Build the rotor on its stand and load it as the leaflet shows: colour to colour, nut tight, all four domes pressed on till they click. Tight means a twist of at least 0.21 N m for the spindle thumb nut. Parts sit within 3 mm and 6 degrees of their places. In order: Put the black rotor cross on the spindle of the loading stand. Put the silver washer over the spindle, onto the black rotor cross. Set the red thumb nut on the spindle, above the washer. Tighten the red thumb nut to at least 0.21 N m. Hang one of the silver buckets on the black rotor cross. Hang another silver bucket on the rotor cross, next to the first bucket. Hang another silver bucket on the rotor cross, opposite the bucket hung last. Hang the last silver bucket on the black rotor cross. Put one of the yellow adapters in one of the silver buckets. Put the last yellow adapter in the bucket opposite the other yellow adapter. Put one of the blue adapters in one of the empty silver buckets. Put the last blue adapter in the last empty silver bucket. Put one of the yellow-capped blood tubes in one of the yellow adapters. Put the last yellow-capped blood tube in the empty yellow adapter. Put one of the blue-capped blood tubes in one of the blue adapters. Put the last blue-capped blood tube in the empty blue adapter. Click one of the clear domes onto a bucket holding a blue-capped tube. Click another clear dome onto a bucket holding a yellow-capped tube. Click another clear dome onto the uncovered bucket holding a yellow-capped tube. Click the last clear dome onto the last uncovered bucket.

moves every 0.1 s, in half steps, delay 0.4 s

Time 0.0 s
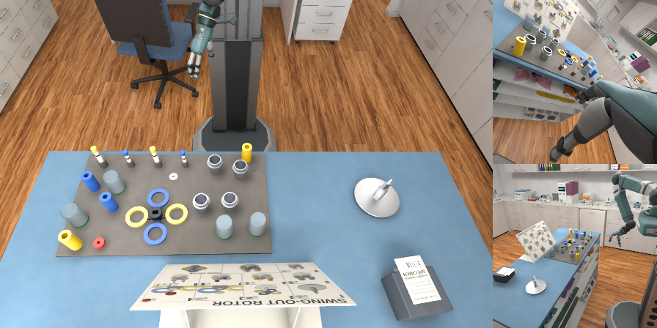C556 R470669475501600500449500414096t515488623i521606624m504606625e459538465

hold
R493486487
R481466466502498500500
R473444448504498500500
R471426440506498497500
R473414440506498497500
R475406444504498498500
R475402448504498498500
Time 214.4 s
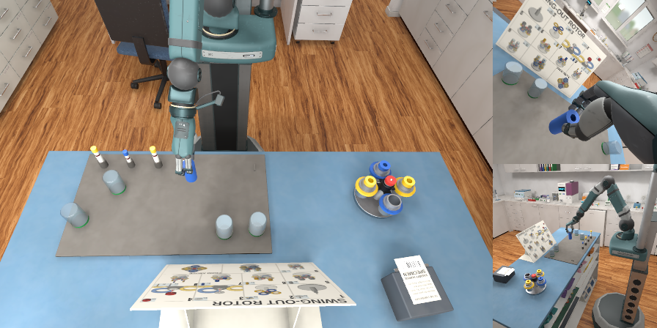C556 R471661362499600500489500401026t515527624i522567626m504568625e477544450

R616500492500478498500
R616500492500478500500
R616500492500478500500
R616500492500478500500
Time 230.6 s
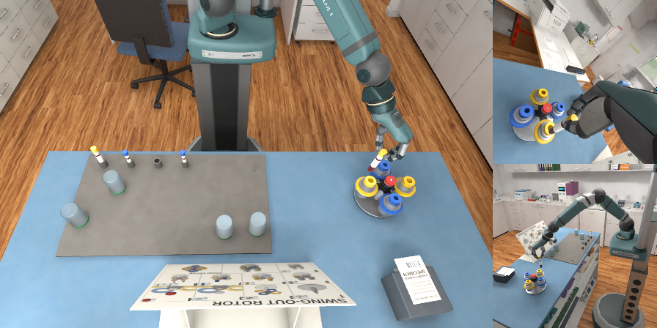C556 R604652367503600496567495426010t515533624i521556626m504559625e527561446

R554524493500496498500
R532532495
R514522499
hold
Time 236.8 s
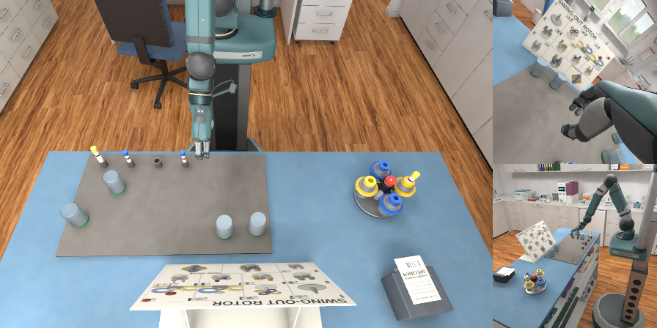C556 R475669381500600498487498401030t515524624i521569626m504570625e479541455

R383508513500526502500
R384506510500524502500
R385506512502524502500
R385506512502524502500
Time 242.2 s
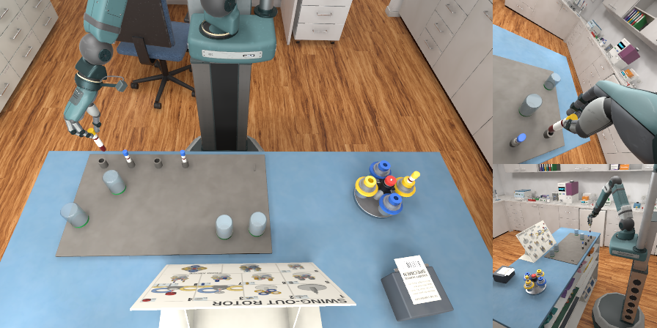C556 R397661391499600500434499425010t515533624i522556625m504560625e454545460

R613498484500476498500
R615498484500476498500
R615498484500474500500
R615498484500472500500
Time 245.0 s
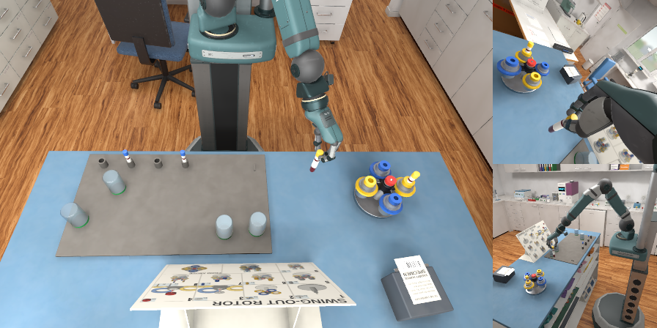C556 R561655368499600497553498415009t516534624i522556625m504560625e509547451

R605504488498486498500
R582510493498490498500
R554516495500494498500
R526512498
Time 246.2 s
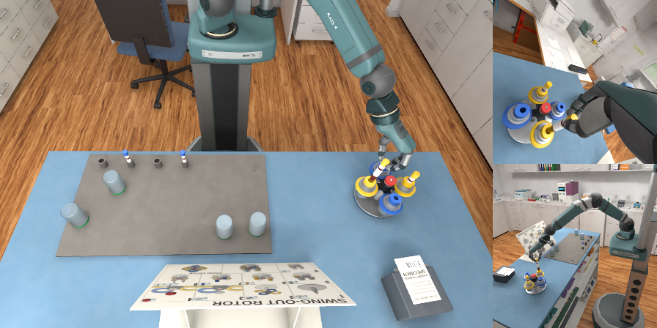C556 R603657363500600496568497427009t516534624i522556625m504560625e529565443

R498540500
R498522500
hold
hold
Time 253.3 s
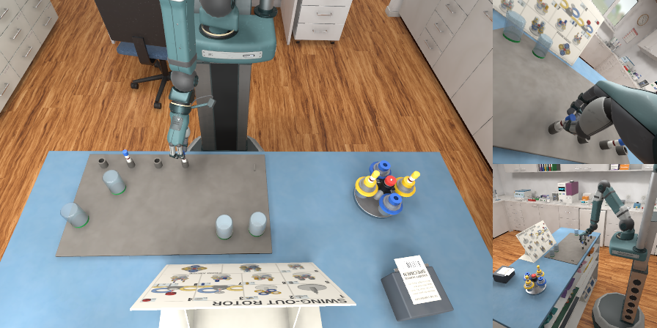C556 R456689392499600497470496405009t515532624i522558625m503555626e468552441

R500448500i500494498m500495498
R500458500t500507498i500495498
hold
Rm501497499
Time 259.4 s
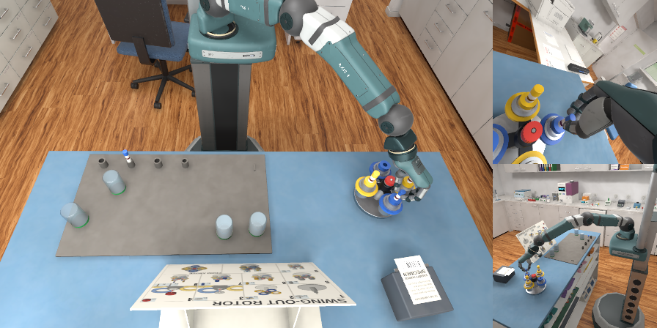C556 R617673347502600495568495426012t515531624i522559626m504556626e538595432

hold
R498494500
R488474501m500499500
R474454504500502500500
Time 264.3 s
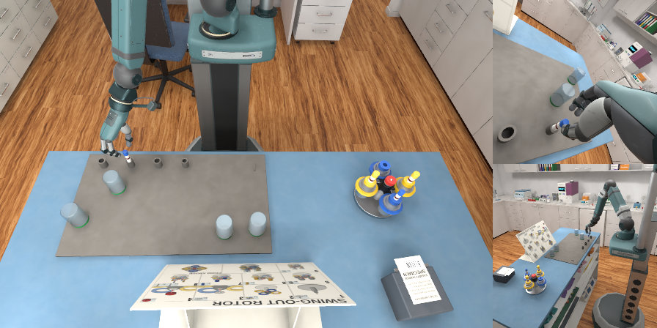C556 R410683392500600500439500421030t515524624i521569626m504569626e450553449

R500526500
R500514500
hold
hold
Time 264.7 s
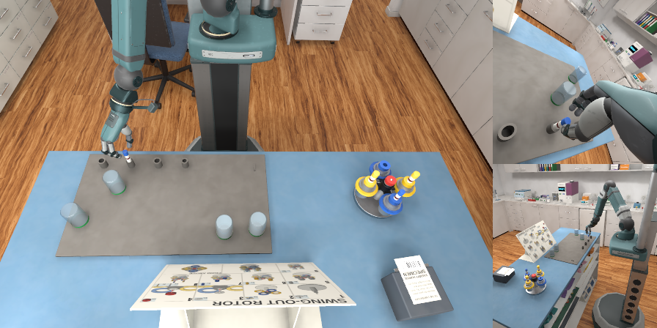C556 R410686392500600500439500421030t515524624i521569626m504569626e448554448

Rt500505500i500494500m500494500
hold
Rt500505500i500494500m500494500
Rt500504500i500494499m500494499
Rt500504500i500494500m500494500
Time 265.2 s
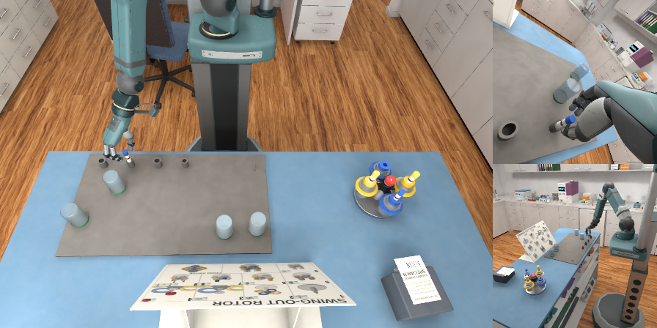C556 R410689392500600500439500421030t515524624i521569626m504569626e447557446

Rt500504500i500494500m500494500
Rt500504500i500495500m500495500
Rt500502500i500494500m500494500
Ri499498499m500499499
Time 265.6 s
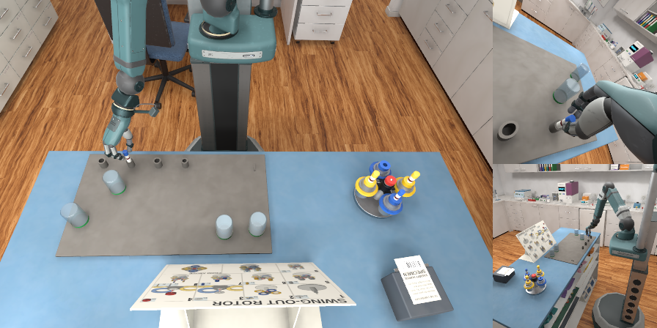C556 R410689392500600500439500421017t515530624i521562626m504561626e447557446

R500498500t500507498i499496498m501498498
R500494500t501512496i499495497
R500478500t501512496i500494497m500497498
R500460500
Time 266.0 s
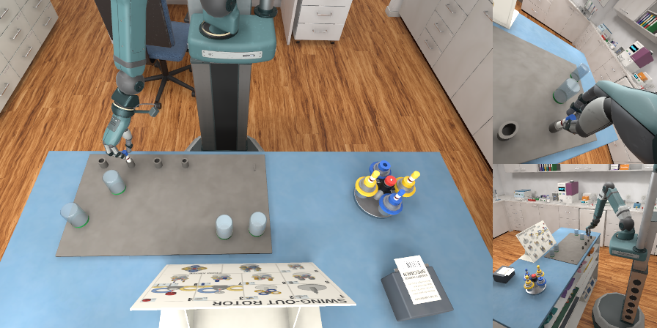C556 R410689392500600500439500421009t515532625i522556626m504555626e447557446

R500450500t500509497i499493498m500496498
R500452500
R500470500
hold
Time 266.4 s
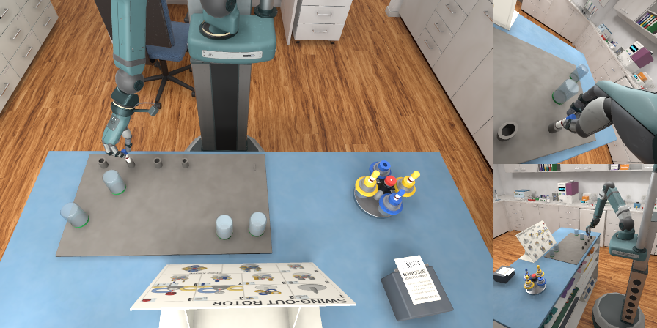C556 R410687392500600500439500421007t516534624i521556625m504556625e448555447

R500498498
hold
R504498500500500500500
R526490500500496500500
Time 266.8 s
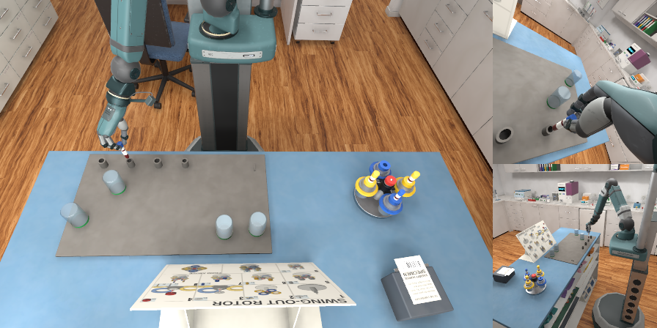C556 R410678392500600500439500421007t515534624i521556625m504556625e452550452

R552482497500490500500
R580480495500484500500
R600484493500480500500
R608490492500478500500
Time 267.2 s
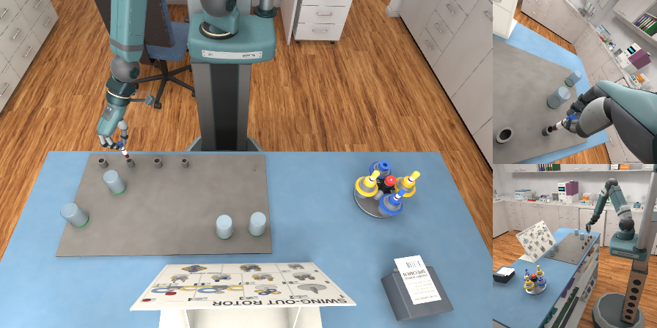C556 R410678392500600500439500421007t515534624i521556625m504556625e452549452

R610492492500476500500
R612492492500474500500
R614490492498474500500
R614490492498474498500
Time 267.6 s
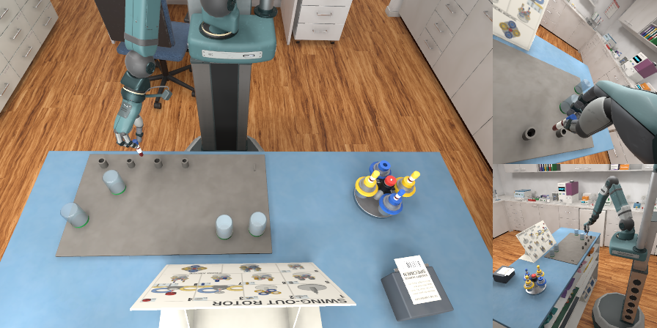C556 R426674391500600500448500414007t515534624i521556625m504556625e460545455

R614492492500474498500
R614492492500472498500
R614492490500472498500
R616492492500472498500
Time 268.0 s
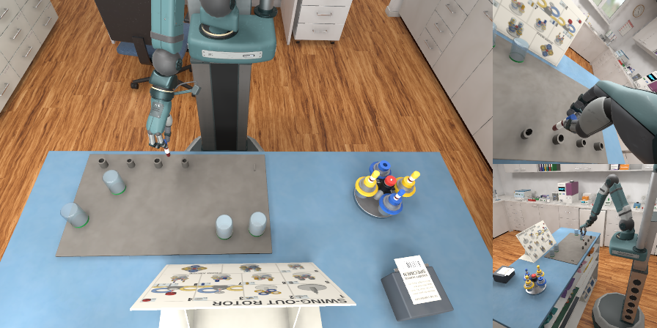C556 R448672389499600499465499406007t515534624i521556625m504556625e470542456

R616492494500470498500
R616490494500470498500
R616490492500472498500
R616492494500472498500
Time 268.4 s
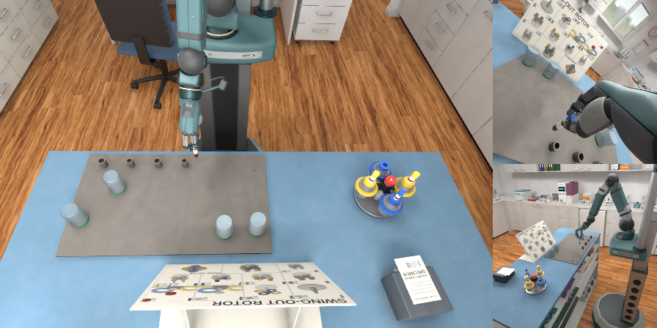C556 R471670388499600499485499401007t515534624i521556625m504556625e478540457

R616492494500472498500
R616492494498474498500
R616492494498474498500
R616492496500474498500
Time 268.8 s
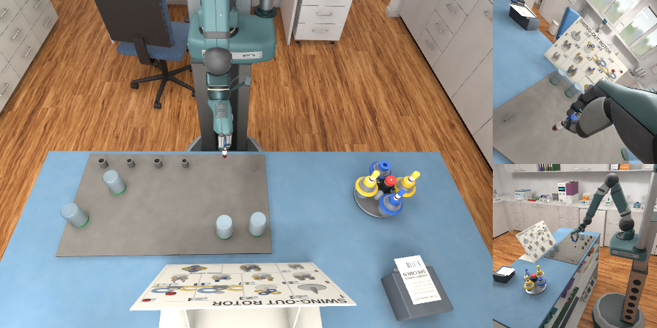C556 R494668386500600499507499400007t515534624i521556625m504556625e486539458

R616490496500476498500
R616490496500478498500
R616490496500478498500
R614492496500478498500
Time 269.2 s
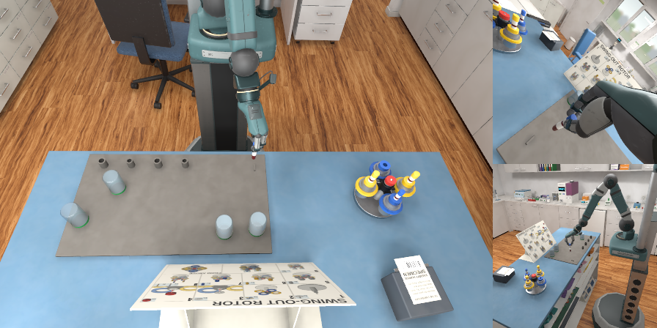C556 R518667384500600498526498404007t515534624i521556625m504556625e494540458

R614492496500480498500
R614490496500480498500
R614490496498482498500
R612492496498482498500
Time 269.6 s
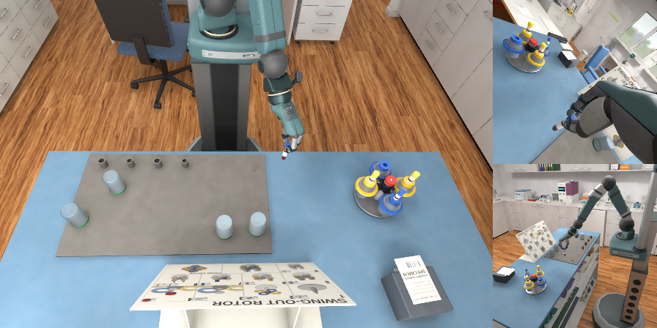C556 R541664382501600498543498410007t515534624i521556625m504556625e502542456

R610492496500484498500
R610490496500486498500
R610490496500486498500
R610492496498486498500
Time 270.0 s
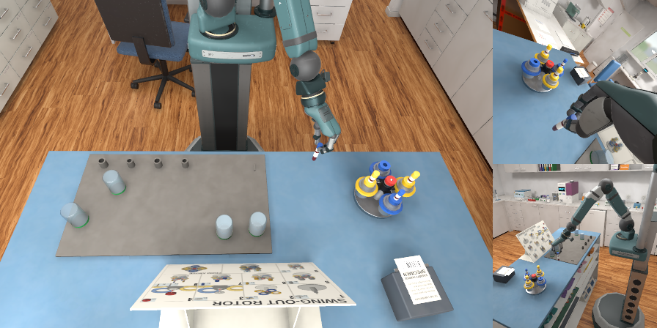C556 R565663381502600498556497417007t515534624i521556625m504556625e511546454

R610492496498486498500
R608494496500488498500
R602496497500490498500
R578506497498492498500
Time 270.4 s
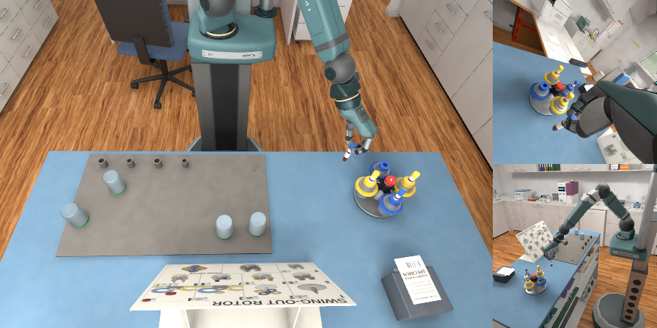C556 R588661379502600498565497424007t515534624i521556625m504556625e521553451

R550514497498494498500
R524510500
R508502501
hold
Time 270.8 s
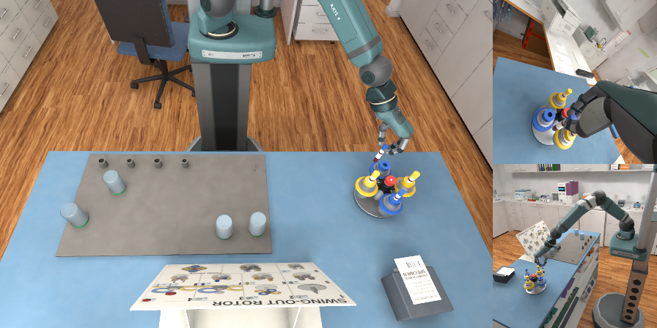C556 R611659378503600498572497430007t515534624i521556625m504556625e532562449

hold
R500514500
R500528498
R500538498
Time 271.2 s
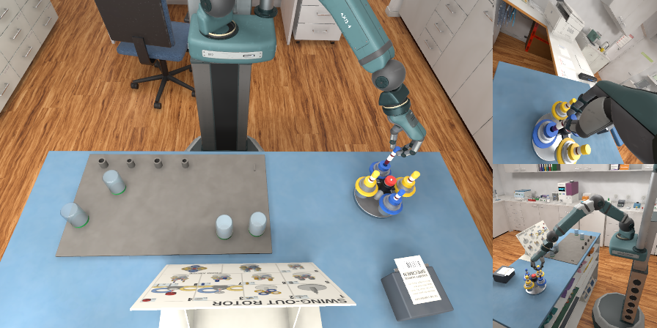C556 R618661377503600498574496432007t515534624i521555625m504556625e535567447

R498540500
R498536502
R498530502
R500518500
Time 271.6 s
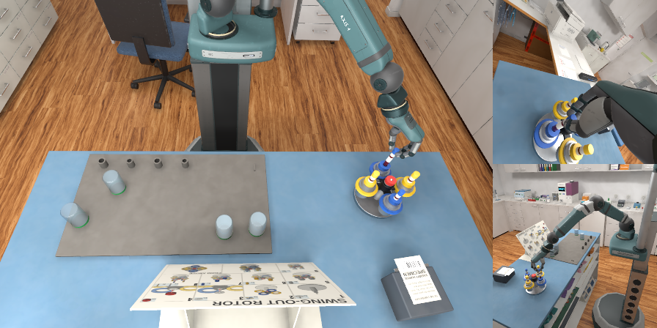C556 R618664377503600497573496432007t515534624i521555625m504556625e536568447

hold
hold
hold
Rt500505499i500497499m500498500
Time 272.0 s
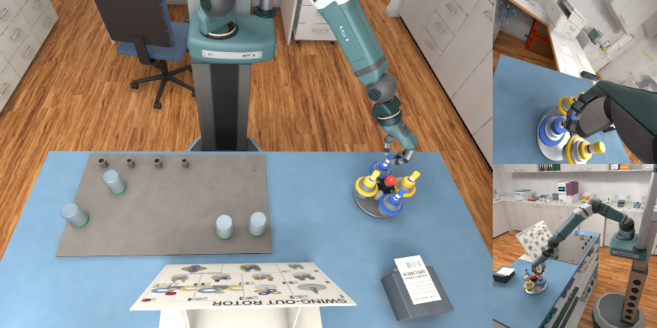C556 R618672378503600497573496432007t515534624i521555625m504556625e538572445

Rt500501500i500499500m500499500
R498498500t500498500i500502500m500502500
Rt500496500i500504500m500504500
R500500500t500490500i500513500m500512500
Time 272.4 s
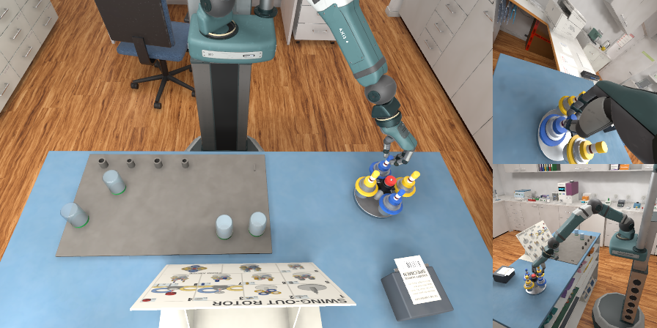C556 R618673377503600497573496432007t515534624i521556625m504556625e538573445

Rt500478500i500525499m500524499
Rt500480500i500524500m501520500
Rm501515500
hold
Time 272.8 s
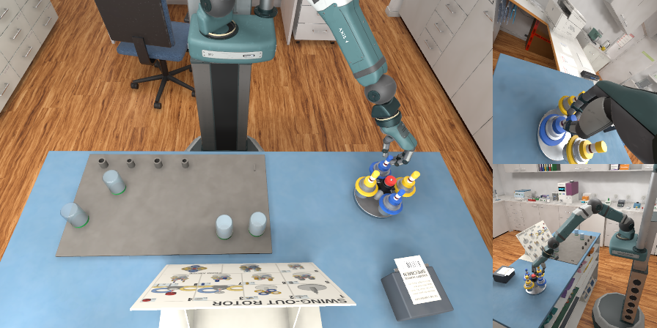C556 R618673377503600497573496432014t515530624i521559626m504559626e538572445

Ri500501500
hold
hold
R490488497500502500500
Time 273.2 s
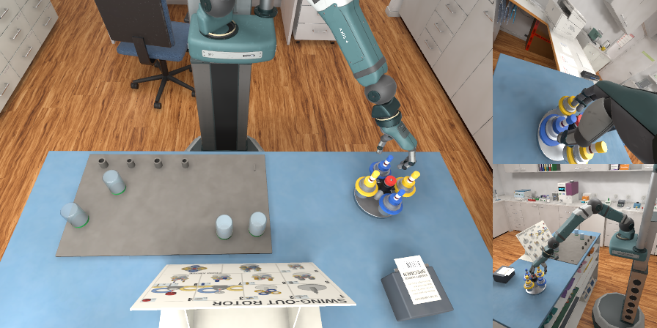C556 R618673377503600497573496432059t515510624i521584626m504583626e538573445

R475468490500504500500
R450460482500508500500
R423470473500512500500
R408482464500514502500
R402488463502516502500
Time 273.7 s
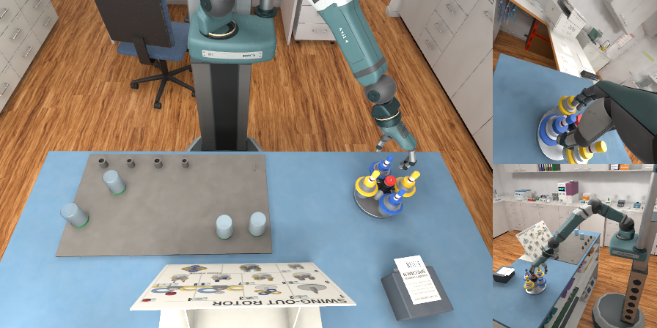C556 R617672377503600497573496432061t515509624i521585626m504584626e537572445

R400494463502516502500
R400496463500516502500
R400496461500518502500
R398498461502518502500
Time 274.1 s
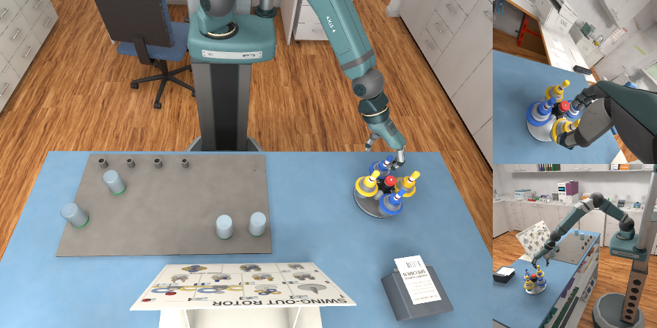C556 R603665372503600497567496426061t515509624i521585626m504584626e529564445

R398498461502518502500
R398498461500518502500
R398498461500518500500
R398498461500520502500
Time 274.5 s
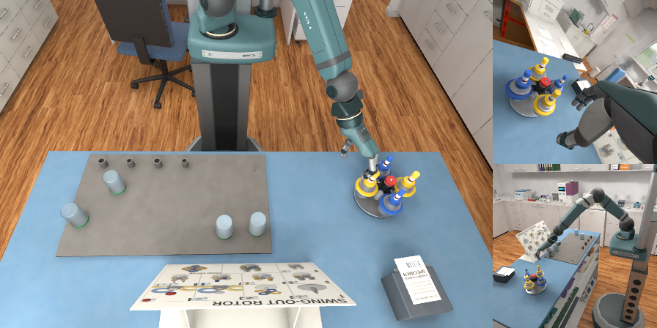C556 R581664364502600497557497418061t515509624i521585626m504584626e520558444

R398496461502520502500
R396498461502520502500
R396498461500518502500
R398498461500518502500
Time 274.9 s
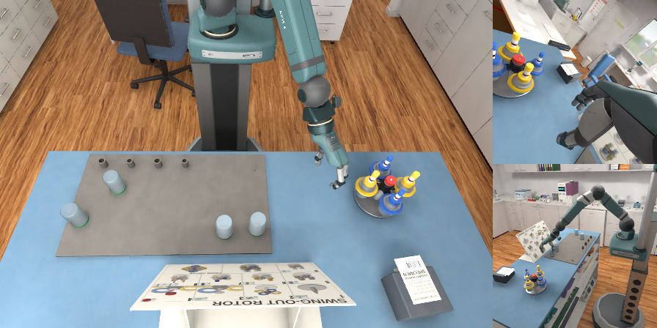C556 R560664357502600498545497411061t515509624i521585626m504584626e511555442

R398498461500520500500
R396498461500520500500
R396500463500518502500
R396504463500518502500
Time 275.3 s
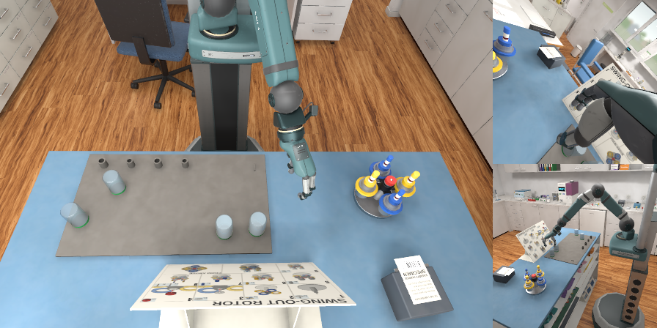C556 R538663349501600499532499405061t515509624i521585626m504584626e503554439

R400516463500518500500
R404532464502518500500
R417552469502514502500
R436572478500510502500
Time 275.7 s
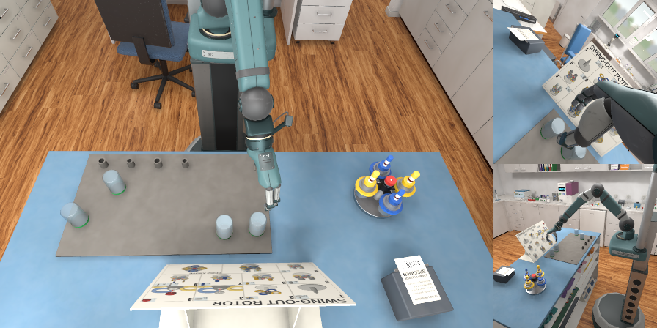C556 R517663341500600499518499402061t515509624i521585626m504584626e495555436

R459578488498506500500
R479566494
R494544499
hold
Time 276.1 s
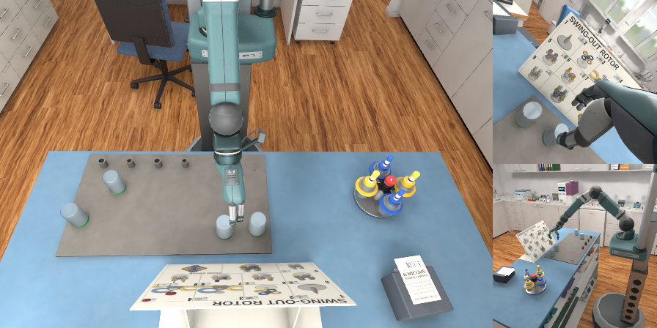C556 R497670334500600501506501400061t515509624i521585626m504584626e488561430

R500504500500500500500
hold
hold
R500514502
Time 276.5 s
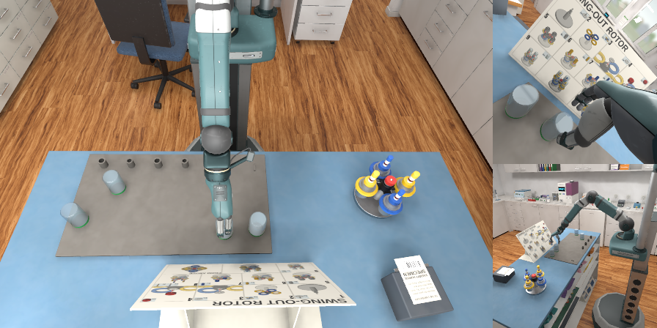C556 R492684332500600500503500400061t515509624i521585626m504584626e486569423

R500530502
R500534500
R500530500
R500516502
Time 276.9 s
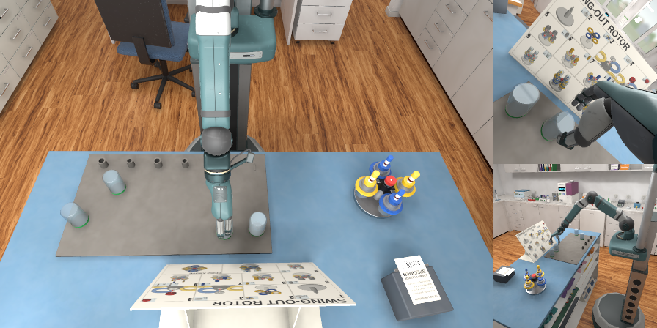C556 R492684332500600500503500400061t515509624i521585626m504584626e486570423

R500506502
hold
hold
Rt500507500i500495500m500494500
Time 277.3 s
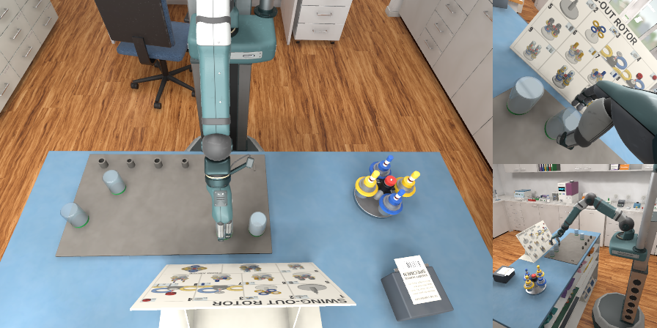C556 R492691332500600500503500400061t515509624i521585626m504584626e486573421

Rt500513500i500489500m500488500
Rt500512500i500488500m500488500
Rt500503500i500498500m500499500
Rt501510499i500497499m500498499
Rt501519496i499492498m500495498
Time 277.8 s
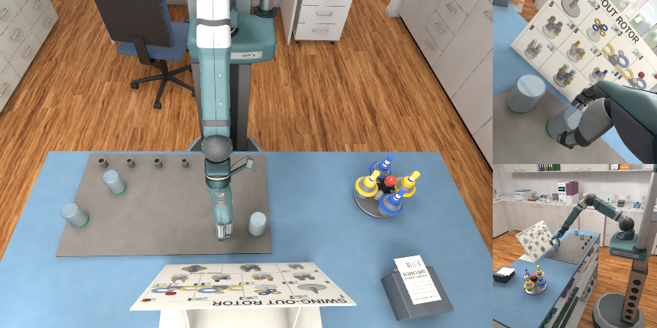C556 R492692332500600500503500400055t515512624i521582626m504581626e486574420

Rt501521495i499488497m500493497
R500498500t501522495i499485497m500489497
R500494500i500485497
R498482500
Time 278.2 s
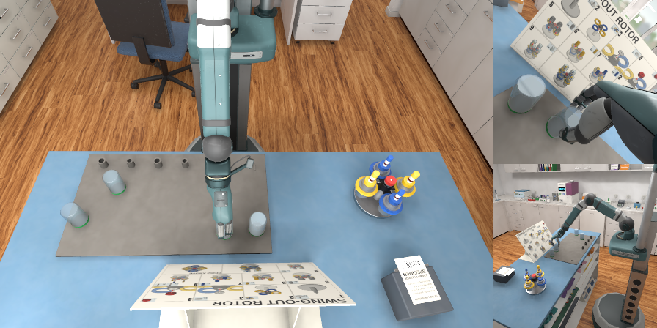C556 R492692332500600500503500400043t516518624i521576625m504577626e486574420

R498468500
R500460500
R500460500
R500476500
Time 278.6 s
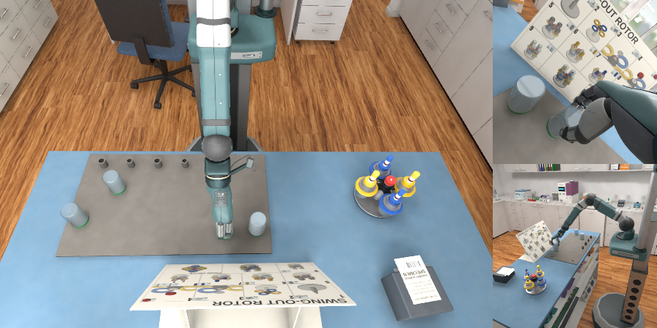C556 R492691332500600500503500400041t516519624i521575625m504576625e486574421

hold
hold
R500500500
hold
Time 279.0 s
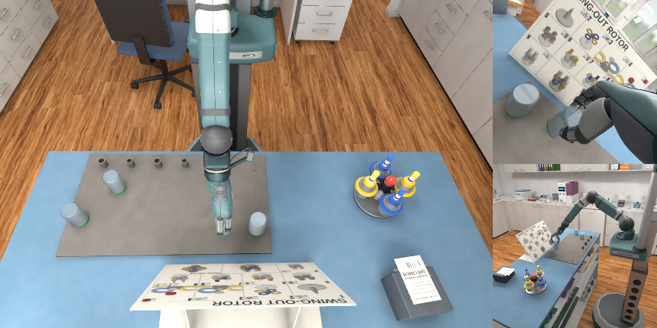C556 R492683332500600500503500400041t516519624i521575625m504576625e486569424

R500482500
R502454500
R510426505500498500500
R521408510500496500500
R537408515500494500500
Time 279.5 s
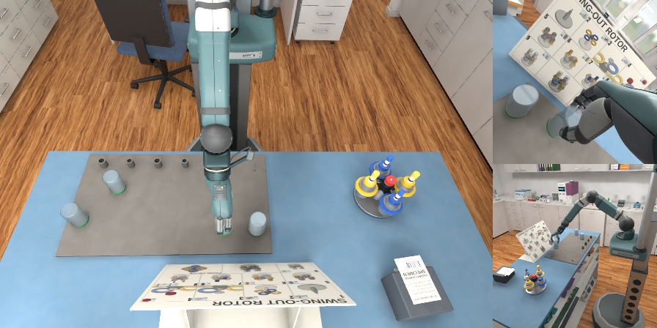C556 R492683332500600500503500400041t516519624i521575625m504576625e486568424

R556418521500490500500
R575436527502486500500
R589454532502484500500t500522495
R598472535500482500500
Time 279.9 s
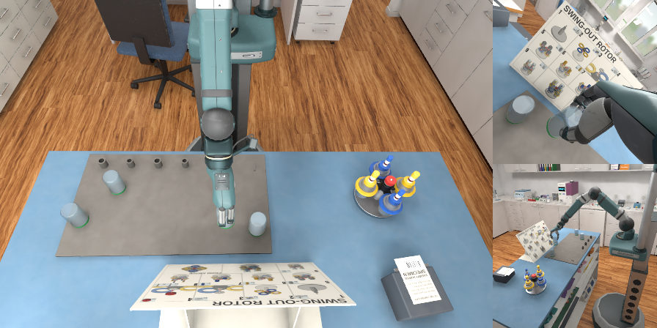C556 R494668333500600500504500400041t516519624i521575625m504576625e487560430

R602488539500480500500
R604494539500480500500
R604498539500480500500
R604498537500480500500
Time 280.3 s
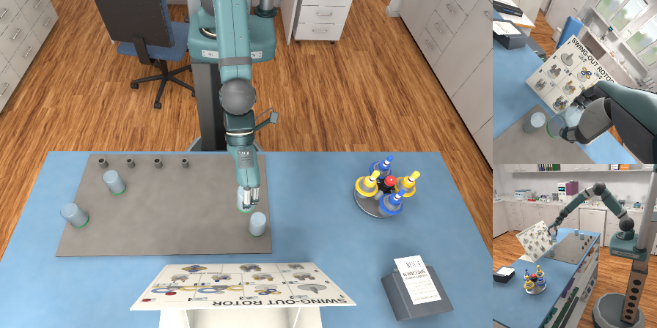C556 R509654339500600500514500401041t515519624i521575625m504576625e492552439

R606496539500480500500
R606496539502480500500
R604496539500482500500
R604498541500482498500
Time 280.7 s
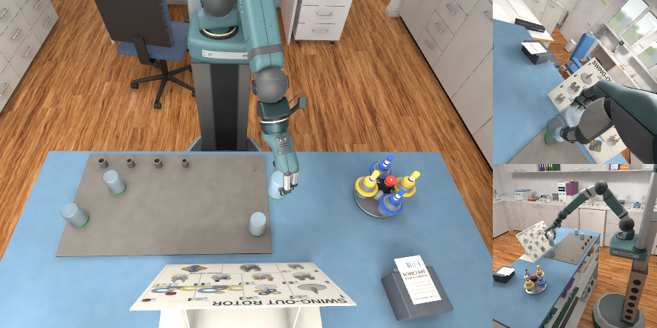C556 R531652346500600499528500404041t515519624i521575625m504576625e499550443

R604498541500480498500
R604498541500480500500
R604498539500480500500
R604496539500482498500
